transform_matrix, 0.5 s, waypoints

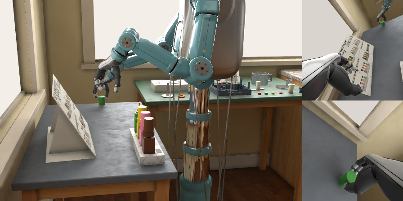R 532 -336 53, 0 0 -100, 99 -16 0, 30, tips 15 23 124, 22 69 126, 4 67 125. L 401 336 274, 0 0 -100, -87 50 0, 49, tips 15 -15 124, 21 -79 126, 4 -79 125. Base. Camera 233 1664 588, 0 -96 -26, -100 -1 1
right matrix: 0.164 0.986 0.002 0.532 0.986 -0.164 0.003 -0.336 0.003 0.001 -1.000 0.053; gripper: 0.030; thumb: 0.015 0.023 0.124; index: 0.022 0.069 0.126; middle: 0.004 0.067 0.125
left matrix: -0.500 -0.866 0.001 0.401 -0.866 0.500 0.004 0.336 -0.004 0.001 -1.000 0.274; gripper: 0.049; thumb: 0.015 -0.015 0.124; index: 0.021 -0.079 0.126; middle: 0.004 -0.079 0.125
base: 0.000 0.000 0.000

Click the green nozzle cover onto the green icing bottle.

right matrix: -0.053 0.999 0.004 0.497 0.999 0.053 0.001 -0.263 0.001 0.004 -1.000 0.100; gripper: 0.015; thumb: 0.017 0.051 0.116; index: 0.021 0.051 0.120; middle: 0.004 0.060 0.122
left matrix: -0.512 -0.859 0.001 0.401 -0.859 0.512 0.002 0.336 -0.003 0.001 -1.000 0.274; thumb: 0.016 -0.014 0.124; middle: 0.004 -0.080 0.125
